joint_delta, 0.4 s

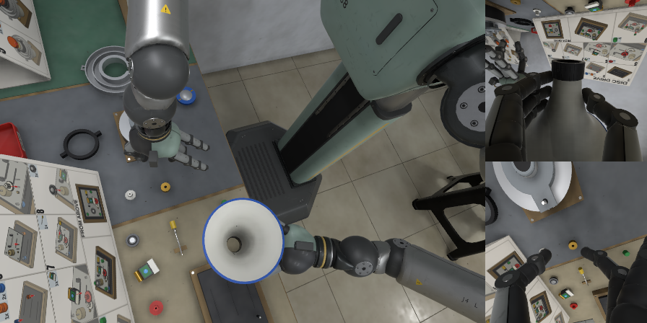R joints 100 0 -111 83 -70 12 12, 516 52 115, 0 0 -100, -95 32 0, 41, tips 0 -30 145, 23 102 130, 0 29 147, -23 99 132. L joints 23 90 -96 133 55 4 -44, 427 282 174, 89 -44 -12, 45 89 3, 38, tips 0 29 145, 23 -25 146, 0 -26 146, -23 -33 146. Torso joints 750. Base. Camera 550 296 766, -30 -26 -92, -92 35 20

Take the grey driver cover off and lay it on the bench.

R539642454625536493316501t500500500i500500500m500500500r500502498 L500500500498501501501485t500490498i500504499m500508498r500505499 B500500500
